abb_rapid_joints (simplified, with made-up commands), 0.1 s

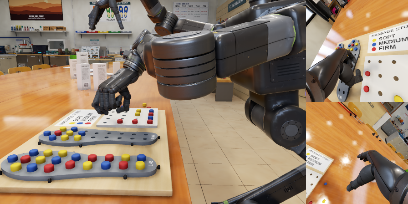R joints 112 27 -64 86 -113 102 -129, 582 -118 323, 0 0 -100, 100 0 0, 96, tips 15 -12 123, 21 106 124, 4 106 125, -13 107 122, -28 104 102. L joints 83 39 -78 118 43 -109 104, 497 172 51, 1 1 -100, -82 -57 -1, 11, tips 17 -28 106, 18 -66 108, 7 -43 74, -10 -40 66, -21 -39 59. Torso joints 181. Camera 346 770 230, 6 -97 -22, -100 -6 1
T_ROB_R: MoveAbsJ [112.1,26.8,-63.9,85.7,-113.2,101.9,-128.5], v10, fine, tool0;
T_ROB_R: g_MoveTo 96.0;
T_ROB_R: Set_thumb [14.9,-11.9,123.1];
T_ROB_R: Set_index [21.1,105.6,124.2];
T_ROB_R: Set_middle [3.9,106.2,125.3];
T_ROB_R: Set_ring [-12.6,106.7,121.6];
T_ROB_R: Set_little [-28.2,104.3,102.2];
T_ROB_L: MoveAbsJ [83.4,38.8,-78.3,118.4,43.0,-109.4,103.8], v10, fine, tool0;
T_ROB_L: g_MoveTo 11.5;
T_ROB_L: Set_thumb [17.4,-27.9,106.1];
T_ROB_L: Set_index [17.5,-65.7,107.7];
T_ROB_L: Set_middle [6.7,-43.2,73.6];
T_ROB_L: Set_ring [-9.7,-40.0,65.9];
T_ROB_L: Set_little [-21.4,-39.5,59.3];
Set_torso [181.0];

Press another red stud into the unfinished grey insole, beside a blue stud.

T_ROB_R: MoveAbsJ [112.4,26.7,-63.8,85.6,-113.1,102.1,-128.6], v20, fine, tool0;
T_ROB_L: MoveAbsJ [86.8,36.7,-83.0,119.8,45.4,-108.0,106.8], v200, fine, tool0;
T_ROB_L: Set_index [17.0,-64.9,107.6];
T_ROB_L: Set_middle [6.7,-44.1,73.1];
T_ROB_L: Set_ring [-9.7,-40.0,66.0];
T_ROB_L: Set_little [-21.3,-39.4,58.8];
Set_torso [179.4];
